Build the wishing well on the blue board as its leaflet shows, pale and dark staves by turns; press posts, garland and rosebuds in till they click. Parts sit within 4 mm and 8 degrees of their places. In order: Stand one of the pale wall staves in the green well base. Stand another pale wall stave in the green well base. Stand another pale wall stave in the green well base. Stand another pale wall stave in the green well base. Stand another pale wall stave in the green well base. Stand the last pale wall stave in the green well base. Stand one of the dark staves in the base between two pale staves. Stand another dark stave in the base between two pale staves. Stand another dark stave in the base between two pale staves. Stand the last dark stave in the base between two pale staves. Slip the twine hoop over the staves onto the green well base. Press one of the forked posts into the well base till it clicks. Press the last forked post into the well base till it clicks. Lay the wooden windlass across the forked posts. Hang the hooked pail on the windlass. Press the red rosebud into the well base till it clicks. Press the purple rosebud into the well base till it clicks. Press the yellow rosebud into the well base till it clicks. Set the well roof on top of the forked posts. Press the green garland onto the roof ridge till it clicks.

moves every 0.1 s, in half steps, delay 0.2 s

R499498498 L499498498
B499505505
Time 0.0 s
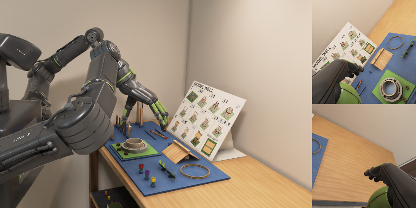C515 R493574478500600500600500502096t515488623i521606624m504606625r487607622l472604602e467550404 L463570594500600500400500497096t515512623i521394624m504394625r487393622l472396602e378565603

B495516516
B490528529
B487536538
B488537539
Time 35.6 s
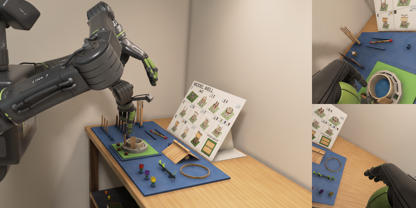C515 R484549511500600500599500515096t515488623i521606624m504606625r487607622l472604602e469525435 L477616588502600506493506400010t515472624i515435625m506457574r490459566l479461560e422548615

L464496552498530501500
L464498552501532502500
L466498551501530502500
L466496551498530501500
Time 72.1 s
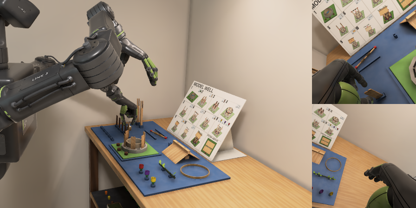C515 R484549511500600500599500515096t515488623i521606624m504606625r487607622l472604602e469525434 L471625631500600500410500457010t515471625i515435626m506457574r490460566l478461560e374561627

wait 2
L499496498
hold
Lt500493500i501506500
hold
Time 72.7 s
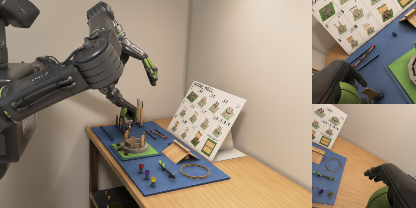C515 R484549511500600500599500515096t515488623i521606624m504606625r487607622l472604602e469525434 L471627631500600500410500457010t515471625i515435626m506457574r490460566l478461560e375561627

Lt500493500i500506500
Lt500494500i500506500
Lt500494500i501506500
Lt500494499i501506499
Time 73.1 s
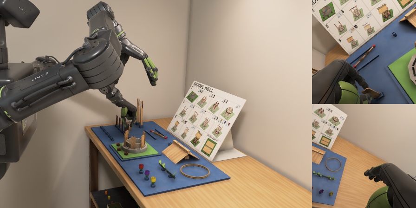C515 R484549511500600500599500515096t515488623i521606624m504606625r487607622l472604602e469525434 L471627631500600500410500457000t515464625i516441626m506457574r490460566l478461560e375561627

Lt500495499
Lt500492498i501507498m500500498r500500498l501499498
Lm500500497r500500497
Lm500500497r500500497l501500497
Lm500500497r500500497l500500498
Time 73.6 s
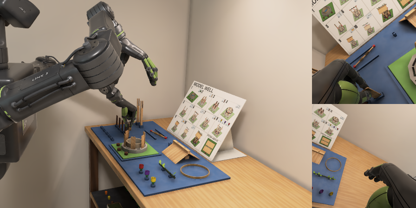C515 R484549511500600500599500515096t515488623i521606624m504606625r487607622l472604602e469525434 L471627631500600500410500457000t515459625i516446626m506457573r490460565l479461559e375561627

L499492498m500500497r500500497l500500498
L499484498m500500497l500500498
L498472497
L498462497m500499498r500499498l500499498
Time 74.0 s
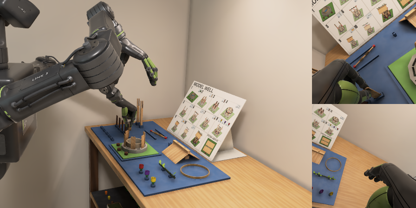C515 R484549511500600500599500515096t515488623i521606624m504606625r487607622l472604602e469525434 L471627631500600500410500457000t515459625i516446626m506457569r490460562l479460556e375561627

L499448498
L497436499
L500428496501496502500
L502430489501490502500
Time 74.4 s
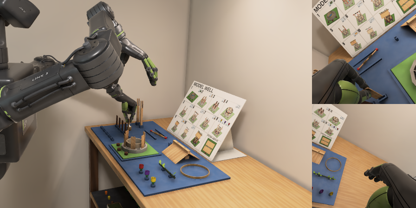C515 R484549511500600500599500515096t515488623i521606624m504606625r487607622l472604602e469525434 L471619631500600500410500457000t515459625i516446626m506456567r490459559l479460554e373560627

L505442482500482500500
L508464478502474499500
L508482476503470498500
L509492473502470499500
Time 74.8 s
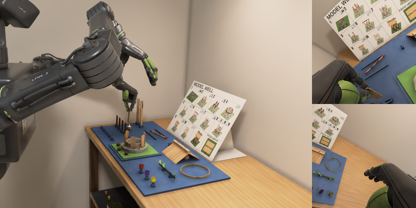C515 R484549511500600500599500515096t515488623i521606624m504606625r487607622l472604602e469525434 L472605630500600500413500450000t515459625i516446626m506456566r490459559l479459554e374559627

L508496471502470499500
Re499498503 L509496473502468499500e538486499
L509498473502468499500t502494498r499499500
L509496473503468498500
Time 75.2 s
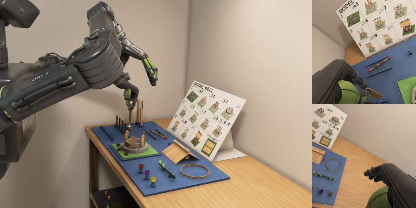C515 R484549511500600500599500515096t515488623i521606624m504606625r487607622l472604602e469525434 L474603625501600502427502432000t515459625i516446626m506456566r490459559l479459554e381559627

L506500472502470499500
L509496473502470499500
L509496473503468501500
L509498473503468501500
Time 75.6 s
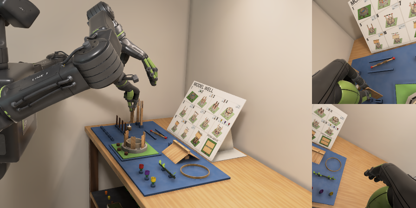C515 R484549511500600500599500515096t515488623i521606624m504606625r487607622l472604602e469524434 L476603619502600504445504416000t515459625i517446626m506456566r490458559l479459553e390556627

L509498473502470499500
L509498473502470499500
L509498473502468499500
L509500473503470498500
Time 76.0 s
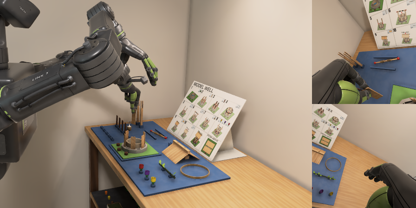C515 R484549511500600500599500515096t515488623i521606624m504606625r487607622l472604602e469524434 L479603614501600506467506406000t515459625i517446626m506456566r490458559l478459554e401554624

L509508473502470499500e549494480
L507520474502472499500
L507530481502478499500
L502542489
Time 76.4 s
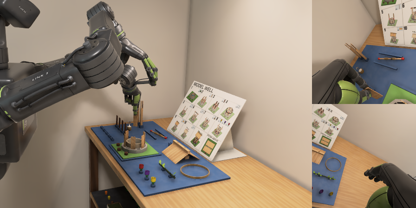C515 R484549511500600500599500515096t515488623i521606624m504606625r487607622l472604602e469524434 L481604609501600507487507401000t515459625i517446626m506456566r490458559l478459553e412553620

L500542496500496500500
L497536499
L499526498
L500516496
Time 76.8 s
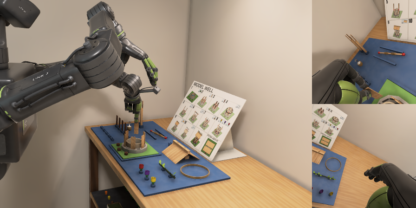C515 R484549511500600500599500515096t515488623i521606624m504606625r487607622l472604602e469524434 L482613606500600508500508400000t515459625i517446626m506456566r490458559l478459553e418556618

L500508496
L499502498
hold
hold
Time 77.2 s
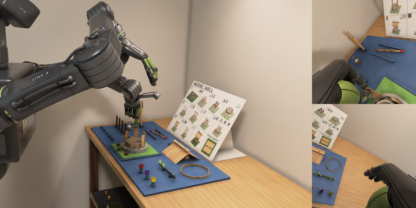C515 R484549511500600500599500515096t515488623i521606624m504606625r487607622l472604602e469524434 L482618606500600508500508400000t515459625i517446626m506456566r490458559l478459554e418558618

hold
L498500497
L498506494
L498508494
L498506497
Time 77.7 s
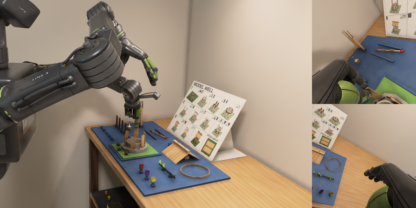C515 R484549511500600500599500515096t515488623i521606624m504606625r487607622l472604602e469524434 L482618606501600508500508400000t515459625i517446626m506456566r490458559l478459554e418559618

L498504497
L498504497
L499504498
L499504498
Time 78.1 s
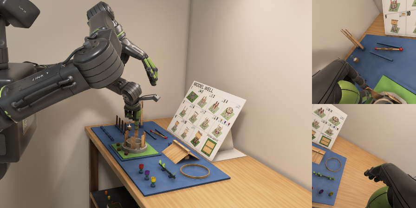C515 R484549511500600500599500515096t515488623i521606624m504606625r487607622l472604602e469524434 L482620606501600508500508400000t515459625i517446626m506456566r490458559l478459553e419559618

L498506497
L498508497
L499510498
L499508498
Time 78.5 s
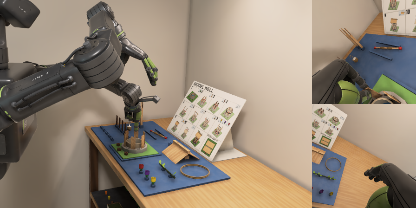C515 R484549511500600500599500515096t515488623i521606624m504606625r487607622l472604602e469524434 L482622606501600508500508400000t515459625i517446626m506456566r490458559l478459553e419560618

L499506498e504496500
L497502499
hold
hold
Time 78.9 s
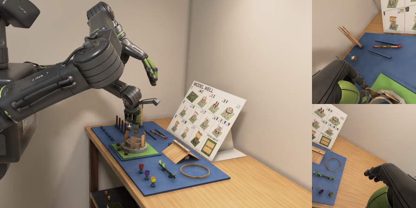C515 R484549511500600500599500515096t515488623i521606624m504606625r487607622l472604602e469524434 L482624606500600508500508400000t515459625i517446626m506456566r490458559l478459553e419560617

L499498498
hold
hold
hold
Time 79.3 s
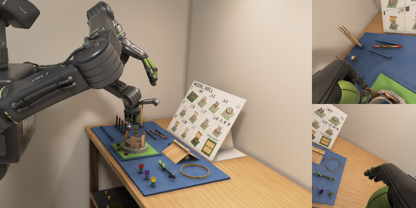C515 R484549511500600500599500515096t515488623i521606624m504606625r487607622l472604602e469524434 L482624606501600508500508400000t515459625i517446626m506456566r490458559l478459553e419560617

Lt500497499i500503499
Lt500499500i500501500
Lt500502500i500498500
Lt500504500i500496500
Lt500511499i499490499m500500502r500500502l500500501
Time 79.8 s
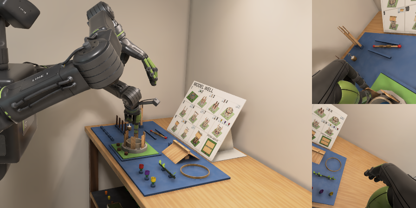C515 R484549511500600500599500515096t515488623i521606624m504606625r487607622l472604602e469525434 L482624606501600508500508400000t515460625i516445626m506456566r490458559l478459553e419560617

Lt500511499i499490499m500501505r500500503l500500502
Lt500507500i499493500r500499503
Li499498500m500501504r500500502l500500502
Lm500500502r500500502
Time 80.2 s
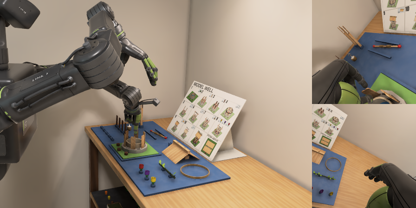C515 R484549511500600500599500515096t515488623i521606624m504606625r487607622l472604602e469525434 L482624606501600508500508400008t515470624i516436625m507456570r490458561l478459555e419560617

Lm500500502r500500502l500500502
Lm500499502r500500502
hold
Lr500501501l500500501
hold
Lr500501501
L498492497l501501501
L498486497
L499476498500502500500t500501499i500499500
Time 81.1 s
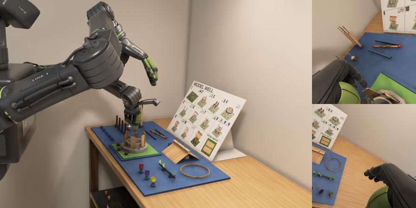C515 R484549511500600500599500515096t515488623i521606624m504606625r487607622l472604602e469525434 L482624606501600508500508400010t515471625i515435625m507456574r490459565l478460558e419560617

L498464501500504500500
L493464507500510500500
L488472518500518500500
L486482526498526501500
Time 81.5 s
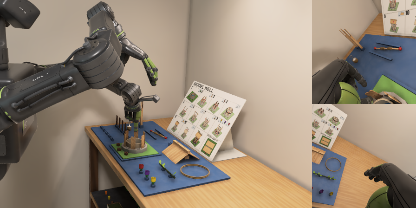C515 R484549511500600500599500515096t515488623i521606624m504606625r487607622l472604602e469525434 L482620606501600508499508400011t515472624i515435625m507456574r490459566l479461559e418559618

L485492531498528501500
L485496531498530501500
L485498529498530501500
L485498529498530501500
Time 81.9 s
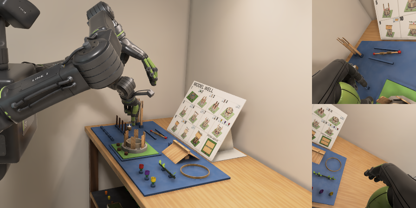C515 R484549511500600500599500515096t515488623i521606624m504606625r487607622l472604602e469524434 L480616611501600507484507401012t515472624i515434625m507456574r490459566l479461559e408558622

L483496530498530501500
L483496530500530500500
L483496530500528500500
L485498531498528501500
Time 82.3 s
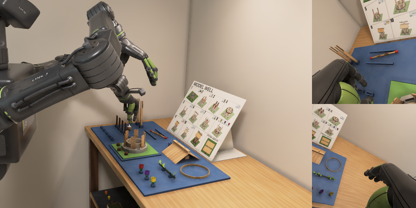C515 R484549511500600500599500515096t515488623i521606624m504606625r487607622l472604602e469525434 L476616618501600505459505409012t515472624i515434625m507456574r490459566l479461559e396558626

L486498530497528499500
L485496529497530499500
L485496529498530501500
L485496531500530500500
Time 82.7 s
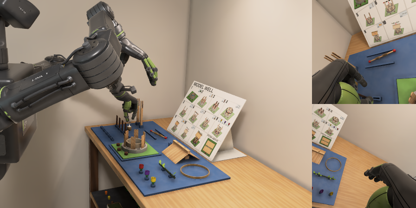C515 R484549511500600500599500515096t515488623i521606624m504606625r487607622l472604602e469525434 L473616626501600503441504420012t515472624i515434625m507456574r490459566l479461559e384560627

L483498530498530501500
L483498530498528501500
L485496529498528501500
L485502529498528501500
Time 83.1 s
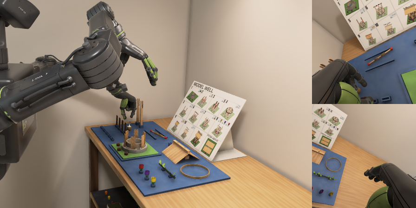C515 R484549511500600500599500515096t515488623i521606624m504606625r487607622l472604602e469525434 L470616633501600502424502435012t515472624i515434625m507456574r490459566l479461559e375560627

L486514526498528501500
L489526519500522500500
L492536510500510500500
L497540502
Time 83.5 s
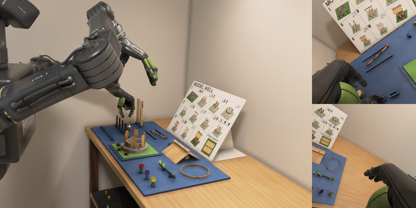C515 R484549511500600500599500515096t515488623i521606624m504606625r487607622l472604602e469525434 L468617639500600500413500451012t515472624i515434625m507456574r490459566l479461559e369561626

L499534498
L499524498
L498514497
L498508497
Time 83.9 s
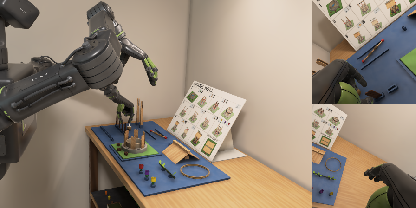C515 R484549511500600500599500515096t515488623i521606624m504606625r487607622l472604602e469525434 L466626641500600500410500457012t515472624i515434625m507456574r490459566l479461559e370561627

hold
hold
hold
Lt500496500i500505500
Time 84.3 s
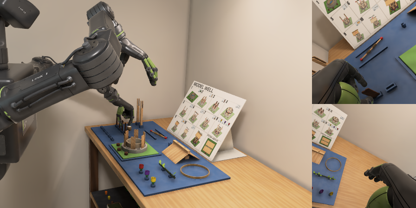C515 R484549511500600500599500515096t515488623i521606624m504606625r487607622l472604602e469525434 L466629641500600500410500457012t515472624i515434625m507456574r490459566l479461559e371561627

hold
Li501505500
Lt500497500i501505500
Lt500497500i501505500
Lt500497500i500505500
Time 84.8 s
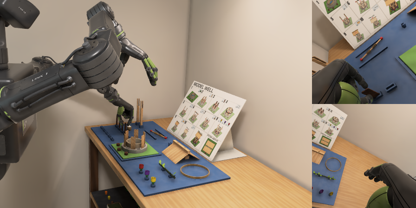C515 R484549511500600500599500515096t515488623i521606624m504606625r487607622l472604602e469525434 L466629641500600500410500457006t515469624i515439625m507456574r490459566l479461559e371561627

Lt500497500i500505500
Lt500497501i501505500
Lt500497500i501505499
Lt500496500
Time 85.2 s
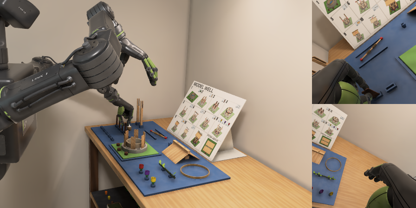C515 R484549511500600500599500515096t515488623i521606624m504606625r487607622l472604602e469525434 L466629641500600500410500457000t515465624i516446626m507456574r490459566l479461559e371561627

Li500501500
Lt500496499i500504499m500500499
Lt500495498i501507498m500500497r500500497l500500498
Lt500494498i501508497
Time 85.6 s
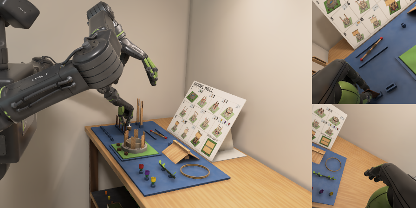C515 R484549511500600500599500515096t515488623i521606624m504606625r487607622l472604602e469525434 L466629641500600500410500457000t515462625i517447626m507456574r490459566l479461559e371561627

Li501507498m500500497r500500497l501500497
L499494498m500500497r500500497
L499486498m500500497l500499498
L499474498
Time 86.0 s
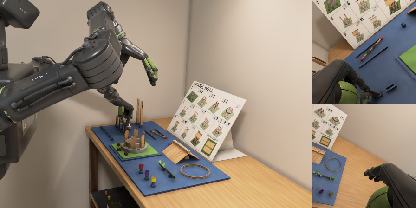C515 R484549511500600500599500515096t515488623i521606624m504606625r487607622l472604602e469525434 L466629641500600500410500457000t515462624i517449625m507456571r490460563l479460556e371561627

L498462497m500500497r500499498l500499498
L498450497
L499440498
L498432497500502500500
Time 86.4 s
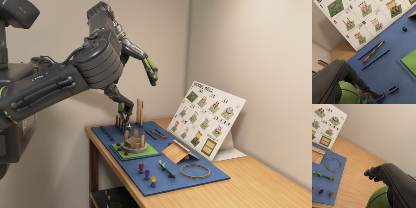C515 R484549511500600500599500515096t515488623i521606624m504606625r487607622l472604602e469525434 L467623641500600500410500457000t515462624i517449625m507456567r490459560l478459554e370561626

L499426491
L500438474500506500500
L503460450500514500500
L504480433501518497500
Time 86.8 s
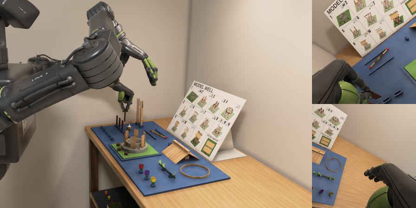C515 R484549511500600500599500515096t515488623i521606624m504606625r487607622l472604602e469525434 L467609640500600500409500458000t515462624i517449625m507456566r490459559l479459554e368561626

L504490426501518497500
L503496427500518500500
L502498425500520500500
L503498424499520498500
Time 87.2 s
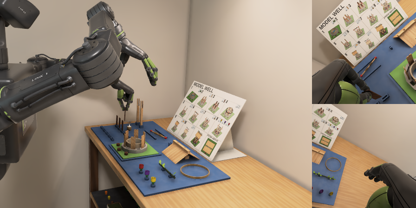C515 R484549511500600500599500515096t515488623i521606624m504606625r487607622l472604602e469525434 L468605626502600500405502470000t515462624i517449625m507456566r490459559l479459554e368560626

L504496426499520498500
L503498427500520500500
L503498427500520500500
L504508433499518498500
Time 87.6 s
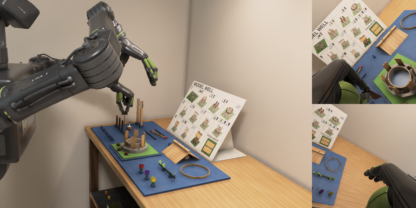C515 R484549511500600500599500515096t515488623i521606624m504606625r487607622l472604602e469525434 L469605610502600500401502485000t515462624i517449625m507456566r490459559l479459554e370560627

L503526446499514498500
L501540464500508500500
L500544481500504500500
L498540494
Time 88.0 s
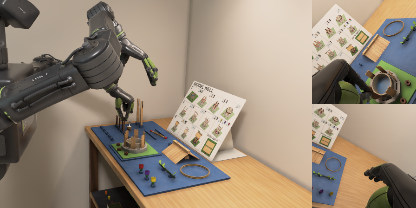C515 R484549511500600500599500515096t515488623i521606624m504606625r487607622l472604602e469525434 L469609597503600500400503497000t515462624i517449625m507456566r490459559l479459554e374560627

L499532498
L499524498
L499516498
L499506498
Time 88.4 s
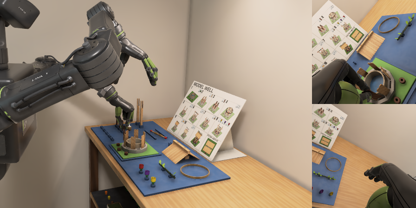C515 R484549511500600500599500515096t515488623i521606624m504606625r487607622l472604602e469525434 L470618596502600500400502498000t515462624i517449625m507456566r490459559l479459554e375561627

L498500497
Lt502494498
L499498498
L499498498
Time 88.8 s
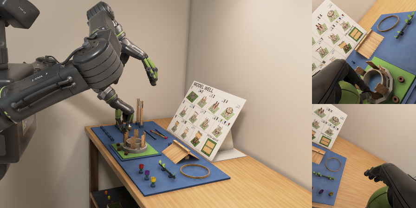C515 R484549511500600500599500515096t515488623i521606624m504606625r487607622l472604602e469525434 L470620596503600500400503498000t515462624i517449625m507456566r490459559l479459554e375561627

L499500498
L501502497
L501506497
L501508497
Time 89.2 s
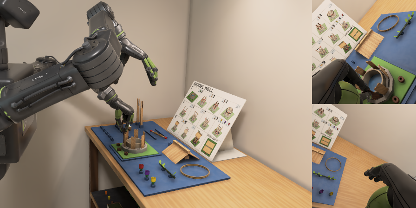C515 R484549511500600500599500515096t515488623i521606624m504606625r487607622l472604602e469525434 L470620596503600500400503498000t515462624i517449625m507456566r490459559l479459554e375561627

L499506498
L499502498
L499502498
L498504497
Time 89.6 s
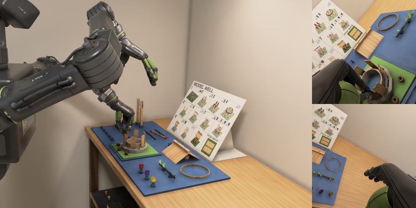C515 R484549511500600500599500515096t515488623i521606624m504606625r487607622l472604602e469525434 L470622596503600500400503498000t515462624i517449625m507456566r490459559l479459554e376561627

L498506497
L499508498
L499508498
L498508497
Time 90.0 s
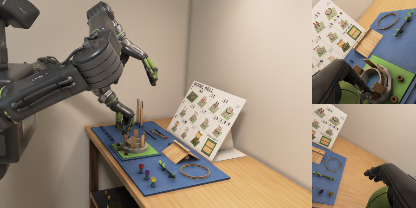C515 R484549511500600500599500515096t515488623i521606624m504606625r487607622l472604602e469525434 L470624596503600500400503498000t515462624i517449625m507456566r490459559l479459554e376562627

L498506497
L499504498
L499502498
hold
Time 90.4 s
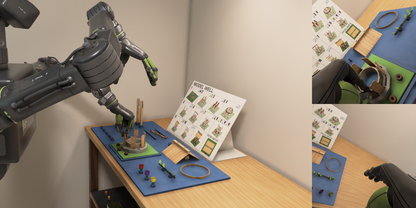C515 R484549511500600500599500515096t515488623i521606624m504606625r487607622l472604602e469525434 L470626596503600500400503498000t515462624i517449625m507456566r490459559l479459554e377562627

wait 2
Lt500497499i500503499
Lt500499500i500501500
Lt500502500i500498500
Lt500504500i499496500
Lt500510500i498485500m500500502r500500502l500500501
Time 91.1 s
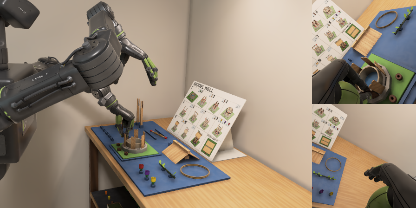C515 R484549511500600500599500515096t515488623i521606624m504606625r487607622l472604602e469525434 L470626596503600500400503498000t515463624i517449625m507456566r490459559l479459554e377562627

Lt500511500i497481500m500501505r500500503
Lt500506500i498486500m500500506r500500503l500501502
Lt500499500i500497500m500500505r500500503
Ll500500502
